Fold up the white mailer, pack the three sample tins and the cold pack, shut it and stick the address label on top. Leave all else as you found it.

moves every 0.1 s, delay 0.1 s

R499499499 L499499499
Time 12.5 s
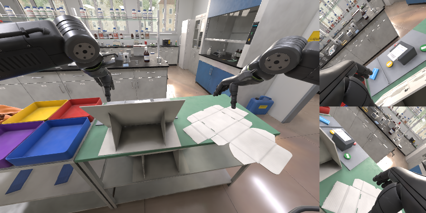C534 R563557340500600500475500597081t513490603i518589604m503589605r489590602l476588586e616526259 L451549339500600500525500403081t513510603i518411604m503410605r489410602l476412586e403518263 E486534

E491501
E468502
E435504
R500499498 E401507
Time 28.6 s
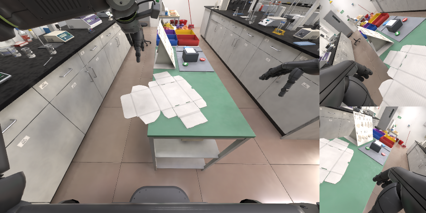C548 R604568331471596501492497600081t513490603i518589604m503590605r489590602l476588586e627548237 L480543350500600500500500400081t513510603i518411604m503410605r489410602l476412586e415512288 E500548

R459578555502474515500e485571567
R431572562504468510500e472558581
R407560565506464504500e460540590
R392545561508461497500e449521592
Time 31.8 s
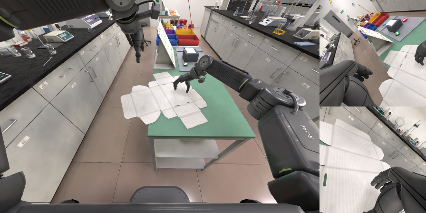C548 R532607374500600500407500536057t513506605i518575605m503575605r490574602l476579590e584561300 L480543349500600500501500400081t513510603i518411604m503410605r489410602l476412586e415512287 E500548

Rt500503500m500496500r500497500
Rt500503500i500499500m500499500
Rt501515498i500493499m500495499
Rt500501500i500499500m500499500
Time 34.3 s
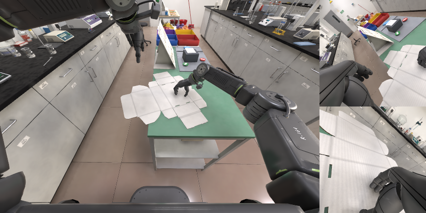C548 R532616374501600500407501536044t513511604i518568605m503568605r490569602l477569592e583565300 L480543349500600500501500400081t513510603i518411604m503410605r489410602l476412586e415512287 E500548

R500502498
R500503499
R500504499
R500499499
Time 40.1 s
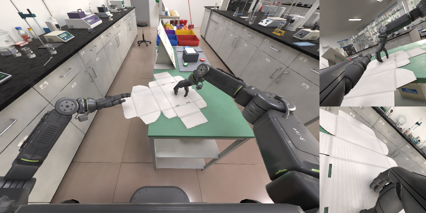C548 R532616375500600501407500536044t512511605i517568605m503568605r490569602l477569592e583566301 L446605329551585510440544433025t546413563i522380581m503371586r486381585l467399574e387601242 E500548

L461517480509497513500
Rm500499500 L466514482508498513500e491490467
Rt501500499i501500500 L472510485507499511500
L477508487505500510500e493488478
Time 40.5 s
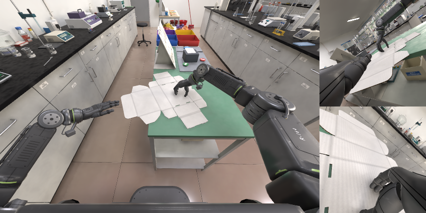C548 R532616375501600500407500536044t512511605i517568605m504568605r490569602l477569592e583566301 L433611323538590522437543435025t546413563i522380581m503371586r486381585l467398574e384599229 E500548

L483505489504500508500r500501500
Rt501500500 L488503492503500507500r499498497
L493501495e496494494
Rm500499501
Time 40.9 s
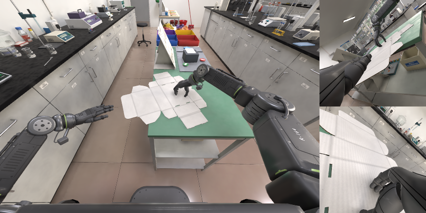C548 R532616375500600501407500536044t513511604i517568605m504568605r490569602l477569592e583567301 L426613320530592527433540437025t546413563i522380581m503371586r485382586l467398573e383597224 E500548

L499500499
Rt501500501m499498501 Lr500497496
hold
Rm499499501 Ll500500499
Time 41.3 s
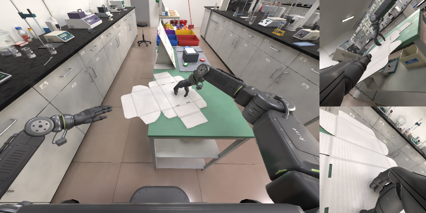C548 R532616375500600501407500536044t512511605i518568605m503567605r490569602l477569592e583566301 L426613320529592527433540437025t546413563i522380581m503371586r485381585l467398573e382596224 E500548

Ll500499498
Ll500500499
Ll500500499
L502499500
Ll500499499
Rt502500500 Lr500501500l499497497
Rm500500501 Lr500498497
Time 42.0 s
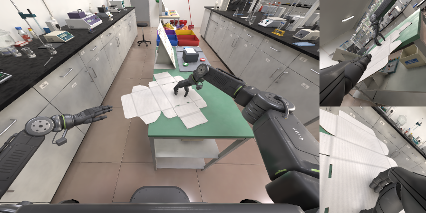C548 R532616375500600501407500536044t512511605i518568605m503567605r490569602l477569592e583566301 L426613320529592527433540437025t546413563i522380581m503371586r485381585l467400575e382596224 E500548

Lr500497496l500500499
Ll500500499
Ri500499501 Ll500499498
L501504499501500499500
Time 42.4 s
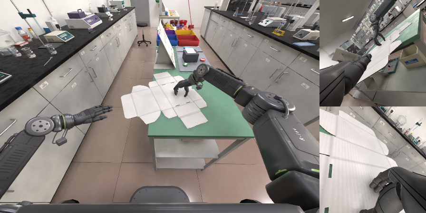C548 R532616375500600501407500536044t512511605i518568605m503567605r490569602l477569592e583566301 L426613320529592527433540437025t546413563i522380581m503371586r486381585l467399574e382596224 E500548

L501512499502500498500
L501525499505500495500
Rt499500500 L501536499507500493500
Ri499500500m501500500 L502545500508500491500
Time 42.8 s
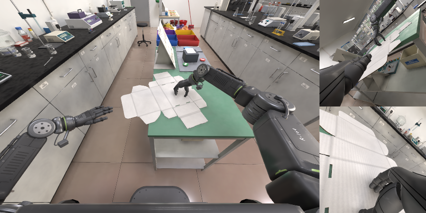C548 R532616375500600501407499536044t514511605i518568606m503567606r490569602l477569592e583566301 L426618320532590530434544439025t546413563i522380581m503371586r486381585l467397571e387601222 E500548

L504549501508500491500
L506549503509500491500
Rt499500500i500500499 L508549504509500491500
L515542509509500492500r500501500
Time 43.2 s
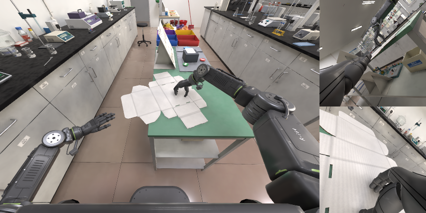C548 R532616375500600500407500536044t513511605i518568606m504567605r490569602l477569592e583566301 L427634321542582538440557444025t546413563i522380581m503371586r486381585l467397571e399613220 E500548

Ri500499499 L525532515507500493500r500498497
L533520521506500495500
Rt498500499m499501500 L538511526504500496500
Ri500501500 L540505528
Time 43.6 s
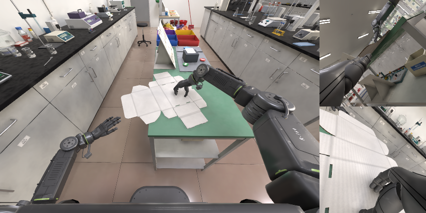C548 R532616375501600500407500536044t513511605i518567605m504567605r490569602l477569592e583566301 L435644326549575545445566449025t546413563i522380581m503371586r486381586l467397571e409621225 E500548

Ri500501501 L540501528
Rt498500500m499500501 L540500528501499499500
L540499529
Rt500500501 L536499527
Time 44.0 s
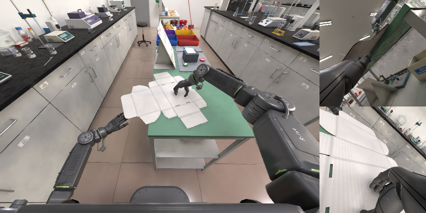C548 R532616375500600500407500536044t512511604i518567605m503568605r490569602l477569592e583566301 L447645334550574546446568450025t546413563i522380581m503371586r486381585l467397571e413623232 E500548

Rt501500501 L529499522
L520499514
L510499507
Rt502500500i500501500
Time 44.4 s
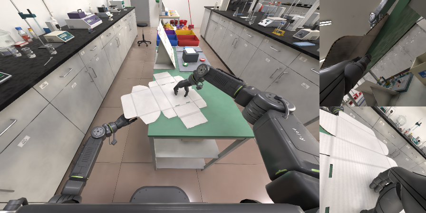C548 R532616375500600500407500536044t512511605i518567605m503568605r490569602l477569592e583566301 L458645343550573546447568450025t546413563i522380581m503371586r486381585l467397571e418625240 E500548

hold
Ri500502500
Rm500500501
hold
Rt502500500
hold
Rt503500500 L500500500
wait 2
L501495500
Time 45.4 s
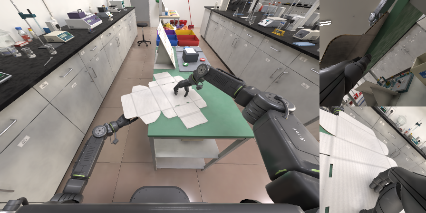C548 R532616375500600501407500536044t513511604i518567605m503568605r490569602l477569592e583566301 L458645343550573547447568450025t546413563i522380581m503371586r486381585l467397571e418625240 E500548

L503490499r500501500
L505483500500501500500r499498497
L507478500e490495503
L508474502
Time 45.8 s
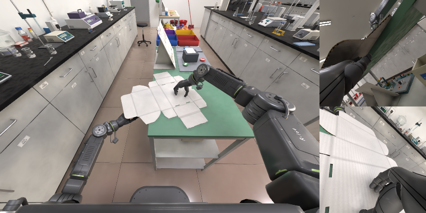C548 R532616375500600501407500536044t513511604i518567605m503568605r490569602l477569592e583566301 L459640343550573546446568450025t546413563i522380581m503371586r485382586l467397571e417624240 E500548

Ri499503501 L508473503
Rt501500501 L510473504r500497496
L511474505m501500499
Rt499500500 L513474505500500500500m501499499
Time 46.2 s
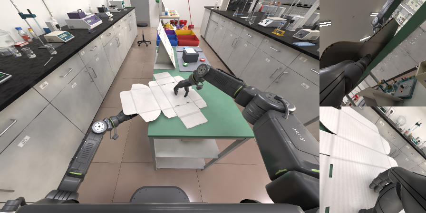C548 R532616375500600501407500536044t514511605i517567606m503568606r490569602l477569592e583567301 L462632344550573546446568450024t546413563i522380581m503373587r485381585l467397571e414623242 E500548

L515475505499500501500
Rt498500499i500503499 L516476504498500503500m501499499
Rm501500500 L518476504496500504500m501498497
Rt499500500 L520476504495500505500m501497496
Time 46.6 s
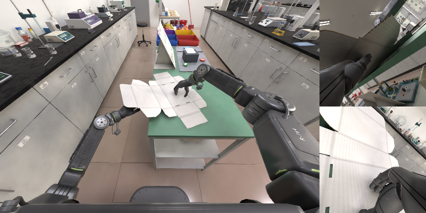C548 R532616375500600500407500536044t513511604i518567605m503568605r490569602l477569592e583567301 L467625346549575545445566449024t546413563i522380581m503374588r485381585l467397571e413622245 E500548

L521477505494500506500
R501504499 L523479506494500507500m501496496r500501500
L524481506494500508500m501496496r500498497
R501505499 L522484505495500507500
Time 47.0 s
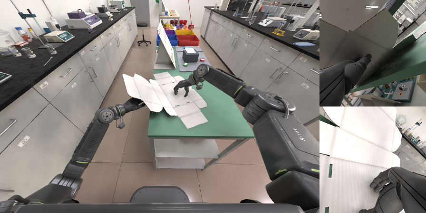C548 R532616375500600500407500536045t514511604i518569605m504568605r490569602l477569592e583566301 L474617347542582539440557444025t546413563i522380581m503372587r486382587l467397571e415620255 E500548

Rt498501500m500500501 L517488504496500506500m501497496
Ri500500501 L511492503m502497496
hold
L502499500499501501500
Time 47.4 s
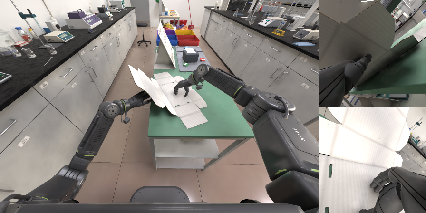C548 R532616375500600500407500536045t513511604i517569605m504567605r490569602l477569592e583566301 L478614348538585536438552442025t546413563i522380581m503371585r486381586l467397571e417619259 E500548

Ri500499500 L501500500
Lm503498498
hold
L503500500
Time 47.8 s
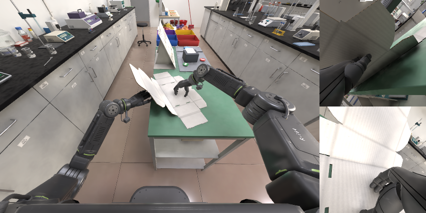C548 R532616375500600500407500536044t512511604i517569605m504567605r490569602l477569592e583566301 L478614349538586535437552442026t546413563i522380581m503370585r486381585l467397571e417619260 E500548

Ri500499500m500501500 L506499501499500502500
L510497503497500504500
Ri500498500 L516495505494500507500
L519494507492500509500
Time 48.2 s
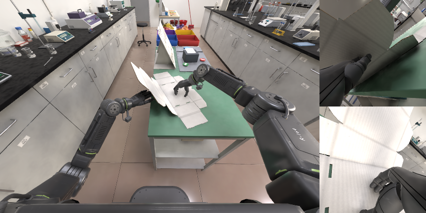C548 R532616375500600500407500536044t512511604i517569605m504567605r490569602l477569592e583566301 L481613349535588532436548440026t546413563i522380581m504370585r486381585l467397571e419618263 E500548

L522495508491501510500m502499499
L522496507490501511500
Ri500497500m499501501 L523497507490501512500e512480535
L523497506489501513500m502500500e508474537
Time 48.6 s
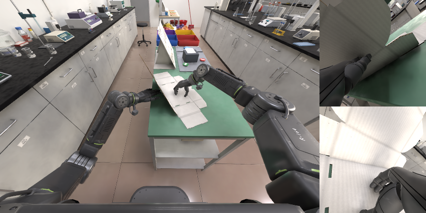C548 R532616375500600500407500536044t512511604i517569605m503567605r490569602l477569592e583566301 L487612351525594522431533436025t546413563i522380581m504371586r486381585l467397571e424614274 E500548

L523496506489501513500m502501500e506469539
Ri501497500m500502501 L522495506488500513500e508467538
L521495506489500513500m502500499e510466537
Rt500501500i501497500 L519496506490500512500m502501501e511469532
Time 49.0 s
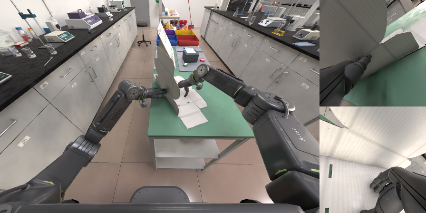C548 R532616375500600501407500536044t512511604i518568605m503567605r490569602l477569592e583567301 L494610353512599511428516433028t546413563i522380581m504366578r486381585l467397571e426604286 E500548

L516496505492501509500m501503503r500501500e511473525
Rt501500500 L512497503494501506500m500504506r500498497
L507498502m500506508
L503500501498500502500m500506508
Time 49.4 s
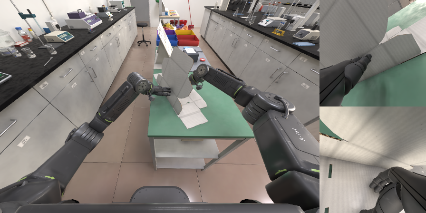C548 R532616375500600500407500536044t512511604i518568605m503567605r490569602l477569592e583567301 L498609354504600504427506432028t546413563i522380581m504365577r486382587l467397571e428598292 E500548

L501501500m501506508
Rm500503501 Lm500507508
Lm500507509
Ri500496500 L499502499m500508510
Rt501500501 L496502498500500500500m500508511e493498500
L492502497500500499500m500509511
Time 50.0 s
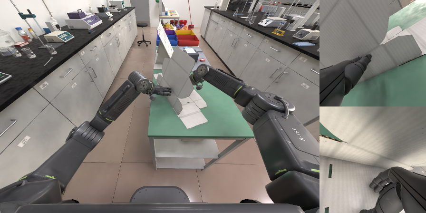C548 R532616375500600501407500536044t512511604i518568605m503567605r490569602l477569592e583567301 L498609354504600504427505432027t546413563i522380581m504366579r486381585l467397571e429597292 E500548

L487502495501500498500m500509511e477496496
L482502494502501497500m500510512e471494494
Rt501499500i500499500 L479504492502501497500m500511512e466493491
L479506492502500497500m500512513
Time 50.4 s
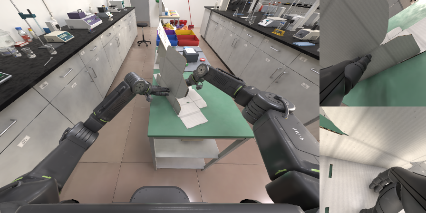C548 R532616375500600500407500536042t512512605i518566605m503568605r490569602l477569592e582566301 L495608353507600507427510432027t546413563i522380581m503368581r486381585l467397571e422596291 E500548

Ri499500500 L480510492501500497500
L481513493501500498500m501512511
Ri500501500 L484514495500500499500
L488513496500500500500m501512511
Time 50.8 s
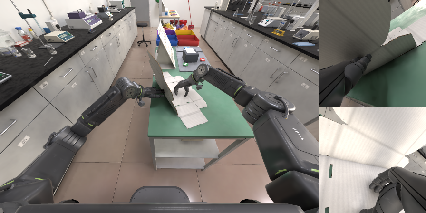C548 R532616375500600500407500536042t512512605i517565605m503568605r490569602l477569592e583566301 L488610351513599512428517433025t546413563i522380581m503371585r486381585l467397571e412597285 E500548

Rt502499500i500502500
hold
Ri500503500 L500505500497501502500i501500500m501511510
Rt502498500 Li501499499
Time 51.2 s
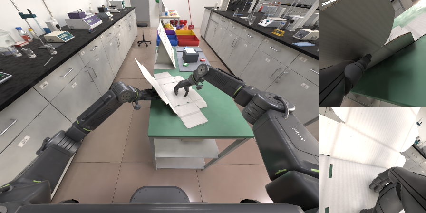C548 R532616375500600501407500536043t512512605i518566605m503568605r490569602l477569592e583566301 L485612350514598514428520433024t546413563i522381582m503372586r486381585l467397571e410598283 E500548

Ri500503500 Lr500501500
Rt502498499 Lr499498497
L501504500
L500502499
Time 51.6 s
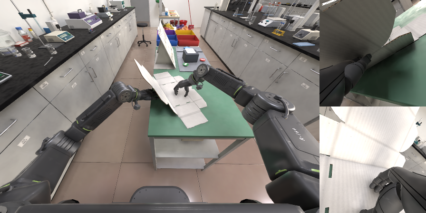C548 R532616375500600501407500536044t513510604i518567605m503568605r490569602l477569592e583566301 L485612350514598513428519433024t546413563i522381583m504372587r485382587l467397571e410597283 E500548

Rt500500501i500502500 L499500499i500498498m501510510
Rt499501501 L498497499m501504505r500497496
L498494498m500494494
Rt498501500 Lm499491491
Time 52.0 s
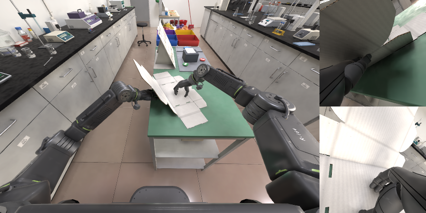C548 R532616375500600500407500536045t514510604i518568605m504568605r490569602l477569592e583566300 L484612349513599511428517433021t546413563i522380582m504380595r485381585l467397571e409597283 E500548

Ri500501501 Lm499493492
hold
Rt498502500 Li501498498
Rt498501500 L500500500
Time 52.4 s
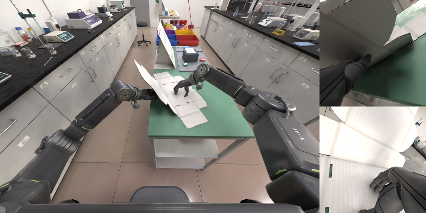C548 R532616375500600500407500536045t513510604i518568606m503568605r490569602l477569592e583566300 L484611349512599511427516433025t546413563i522380582m504372586r485381585l467397571e409596283 E500548

Ri500501500 Li501498498
Rt499501500i501500500
Ri501500500
Ri500499500 Li500499498r500501500
Lr500498497
Lr500497496
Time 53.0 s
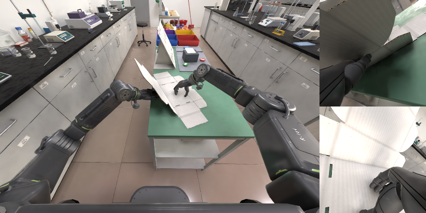C548 R532616375500600500407500536045t513511604i518568606m504568605r490569602l477569592e583566300 L484611349512599511427516433025t546413563i523379581m504372586r485381586l467397571e409596283 E500548

Rt499502500 Li500499498
Li501498497
L499501500501500499500
Rm500502501 L496502499503500497500
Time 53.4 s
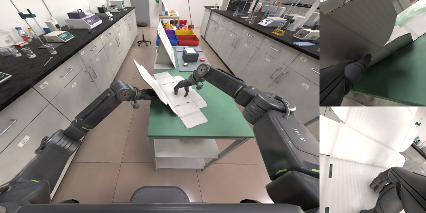C548 R532616375500600500407500536045t512511605i518568605m503568605r490569602l477569592e583566300 L484611349512599511427516433025t546413563i522380583m504372586r486381585l467397571e409597283 E500548

L492504497506500494500i500498497
L488507496508499492500i500499498
L485509495510499490500i500498497
L484512495510499490500i500498497
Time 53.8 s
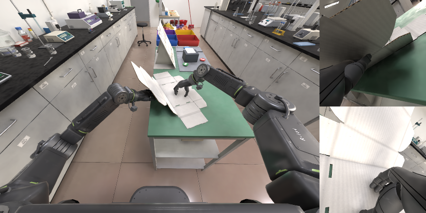C548 R532616375500600500407500536045t512511605i517568605m503568605r490569602l477569592e583566300 L481612349519597517429526434024t546413563i523381584m503372586r486381585l467397571e404599276 E500548

Ri500499500 L484513494509500490500
L484514495508500491500r500501500
L484514495508500492500r500498497
Ri501498500 L485515496507500493500
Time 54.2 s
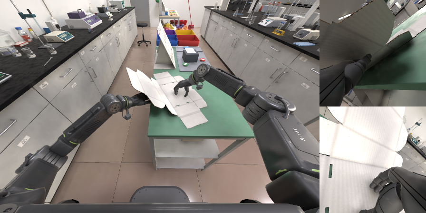C548 R532616375500600500407500536045t512511605i517568605m503568605r490569602l477569592e583566301 L476616347530591528433540438024t546413563i522381583m503372586r486382587l467397571e398602267 E500548

Rt499503500 L486515497506500493500
L488513498505500495500
L492509498503500496500
L495505499
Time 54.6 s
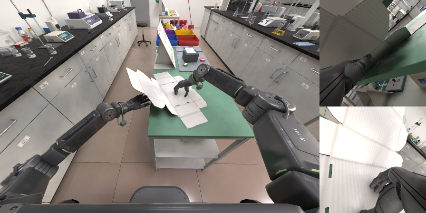C548 R532616375500600500407500536045t512511605i518568605m503568605r490569602l477569592e583566301 L472621347536587534436549441024t546413563i522381583m503372586r486381586l467397571e395603261 E500548

hold
L500501500
hold
Ri500498500
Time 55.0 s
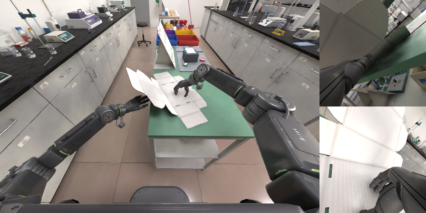C548 R532616375500600500407500536044t512511605i518566605m503568605r490569602l477569592e583566301 L471622346537586534437551441024t546413563i522381583m503372586r486381585l467397571e395603260 E500548

hold
hold
Ri500498499
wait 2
Ri500501501
Rt500504500i500502501
hold
Rt500503499
Rt500503499 Li500499498
hold
Rt500499500 Li500498497
Rt500498501i499502500 Lr500501500
Rt500497501 Lr499498497
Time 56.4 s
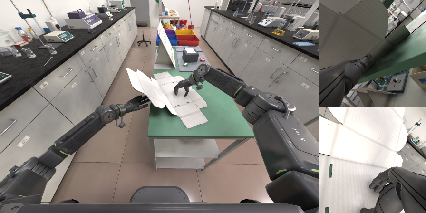C548 R532616375500600501407500536041t513513604i518566605m503568605r490569602l477569592e583566301 L471622346537586534437551441024t546413563i522381584m503372586r486381586l467397571e395603261 E500548

Ri499503500
Rt500497500
Rt500497500 Lr500497496
Rt500496500 Lr500497496
Ri501502501
hold
Rt500496501
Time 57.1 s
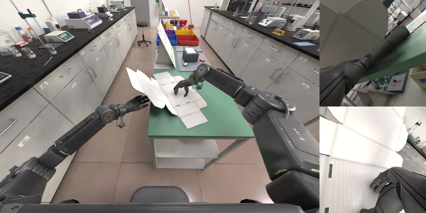C548 R532616375500600501407500536043t513512604i517568605m503567605r490569602l477569592e583566301 L471622346537586534437551441024t546413563i522381583m503372586r485381585l467397571e395603260 E500548

Rt500499500i501501500
Rt500501500
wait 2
Rt500502500 Lr500501500
Lr500498497
Ri501500500 Lr500497496
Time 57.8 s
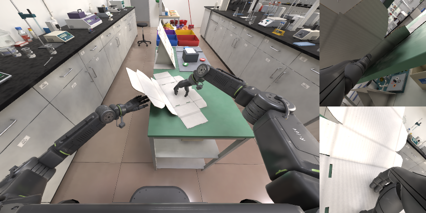C548 R532616375500600501407500536046t512510605i518568605m504568605r490569602l477569592e583566301 L471622346537586534437551441024t546413563i522381583m503372586r485381586l467397571e395603260 E500548

Rt500503500
Rm499503501
hold
Rt501503500
Ri500499500
Rt501504500 Li500499498
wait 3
Rt501504500i500498500m499502501
Lr500501500
Rt501505500 Lr500498497
hold
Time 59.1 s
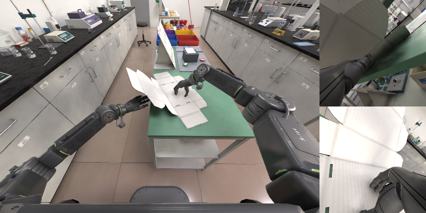C548 R532616375500600500407500536045t512510605i518568605m503568605r490569602l477569592e583566301 L471622347537586534437551441024t546413563i522381584m503372586r486382587l467397571e395603261 E500548

Ri500498500
hold
Rm500502501
Ri500497500
hold
Rt502505499
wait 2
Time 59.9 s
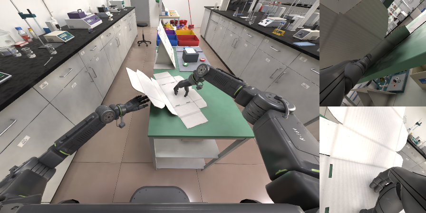C548 R532616375500600500407500536041t514514604i518568605m503567605r490569602l477569592e583566301 L471622346537586534437551441024t546413563i522381584m503372586r486381585l467397571e395603261 E500548

Rt500499500
Rt499497501
Rt499496501
Rt498496501
Rt498495501
